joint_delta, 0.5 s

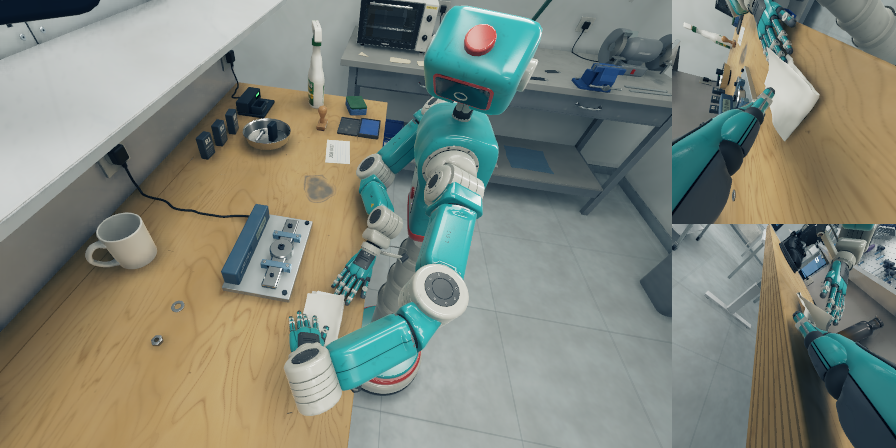R joints 48 -18 -92 91 10 -59 45, 180 255 951, 13 28 -95, 37 87 31, 20, tips 37 69 49, 18 95 64, 3 101 67, -12 97 63, -27 81 56. L joints 26 80 -17 51 117 -98 -119, 252 428 999, 19 2 -98, -14 99 -1, 16, tips 37 -69 49, 18 -93 66, 0 -96 72, -12 -97 63, -26 -81 56. Torso joints 428. Camera 201 623 1550, 7 -68 -73, -98 -17 6

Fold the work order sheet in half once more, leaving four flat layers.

R501497498494508496496485t500500501i500501498m502485513r500500501l500500500 L779427434311297373432503t499500500i499498498m503496495r500499499l500500500
